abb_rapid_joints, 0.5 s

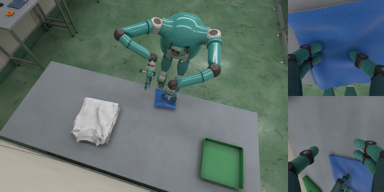R joints 109 72 -92 131 -134 72 96, 528 -173 98, 64 0 -77, -77 0 -64, 64, tips 0 -41 145, 12 40 147, -12 40 147. L joints 109 35 -87 76 -86 78 -30, 553 22 19, 0 0 -100, -7 -100 0, 50, tips 0 34 146, 12 -33 147, -12 -33 147. Torso joints 413. Base. Camera 1195 -7 1218, -45 -13 -88, -29 96 1
T_ROB_R: MoveAbsJ [109.2,72.0,-92.0,131.4,-134.0,71.8,96.3], vmax, fine, tool0;
T_ROB_R: g_MoveTo 64.3;
T_ROB_R: Set_thumb [0.0,-41.1,145.5];
T_ROB_R: Set_index [11.5,40.3,146.6];
T_ROB_R: Set_middle [-11.5,40.3,146.7];
T_ROB_L: MoveAbsJ [109.2,34.8,-86.6,75.8,-86.3,77.8,-30.0], vmax, fine, tool0;
T_ROB_L: g_MoveTo 49.9;
T_ROB_L: Set_thumb [0.0,34.0,145.8];
T_ROB_L: Set_index [11.5,-33.1,146.8];
T_ROB_L: Set_middle [-11.5,-33.0,146.5];
Set_torso [413.2];
Set_base [0.0,0.0,0.0];

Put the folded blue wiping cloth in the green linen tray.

T_ROB_R: MoveAbsJ [109.3,72.0,-92.0,131.4,-133.9,71.8,96.3], vmax, fine, tool0;
T_ROB_R: g_MoveTo 64.4;
T_ROB_R: Set_thumb [0.0,-41.0,145.5];
T_ROB_R: Set_index [11.5,40.4,146.6];
T_ROB_R: Set_middle [-11.5,40.4,147.0];
T_ROB_L: MoveAbsJ [109.0,34.8,-86.6,75.8,-86.2,77.7,-29.9], vmax, fine, tool0;
T_ROB_L: g_MoveTo 50.6;
T_ROB_L: Set_thumb [0.0,33.9,145.9];
T_ROB_L: Set_index [11.5,-33.8,146.5];
T_ROB_L: Set_middle [-11.5,-33.7,146.5];
Set_base [-15.2,0.0,0.0];
